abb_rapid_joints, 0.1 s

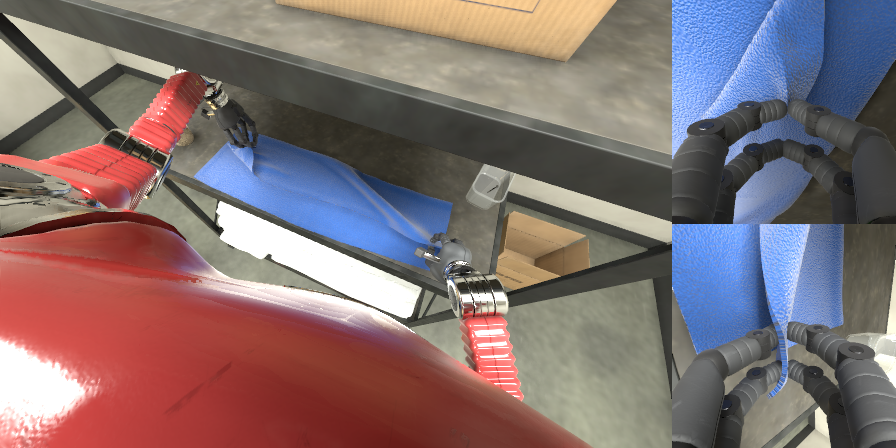R joints -15 15 -26 127 -8 -65 32, 393 -128 932, 67 14 -73, 74 -5 67, 0, tips 17 -5 146, 18 7 147, -18 6 148, -18 -5 147. L joints 32 45 -9 55 -122 91 -5, 503 547 931, 8 -27 -96, 97 23 1, 0, tips 19 10 145, 18 -6 143, -18 -5 143, -18 5 142. Torso joints 611. Head 25 63. Camera 70 26 1516, 41 19 -89, 42 -91 0
T_ROB_R: MoveAbsJ [-15.3,15.5,-25.6,127.4,-7.5,-65.3,31.6], vmax, fine, tool0;
T_ROB_R: g_MoveTo 0.0;
T_ROB_R: Set_thumb [17.3,-5.2,146.5];
T_ROB_R: Set_index [18.4,7.5,147.4];
T_ROB_R: Set_middle [-18.4,6.4,147.7];
T_ROB_R: Set_ring [-18.4,-5.0,147.0];
T_ROB_L: MoveAbsJ [31.9,44.8,-8.7,55.4,-121.6,91.0,-5.1], vmax, fine, tool0;
T_ROB_L: g_MoveTo 0.0;
T_ROB_L: Set_thumb [18.5,10.3,144.7];
T_ROB_L: Set_index [18.4,-5.5,143.2];
T_ROB_L: Set_middle [-18.4,-4.7,142.7];
T_ROB_L: Set_ring [-18.4,4.6,142.3];
Set_torso [611.4];
Set_head [24.5,63.0];

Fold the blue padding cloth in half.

T_ROB_R: MoveAbsJ [-14.7,15.4,-25.5,127.8,-7.3,-65.8,31.4], vmax, fine, tool0;
T_ROB_R: Set_thumb [18.6,26.2,124.9];
T_ROB_R: Set_index [18.4,-37.8,111.7];
T_ROB_R: Set_middle [-18.4,-38.8,111.4];
T_ROB_R: Set_ring [-18.4,38.9,112.0];
T_ROB_L: MoveAbsJ [31.6,45.3,-7.9,55.8,-121.1,91.2,-3.5], vmax, fine, tool0;
T_ROB_L: Set_thumb [18.5,-16.2,128.7];
T_ROB_L: Set_index [18.4,29.4,118.2];
T_ROB_L: Set_middle [-18.4,28.2,119.5];
T_ROB_L: Set_ring [-18.4,-27.4,119.3];
Set_head [24.6,63.0];
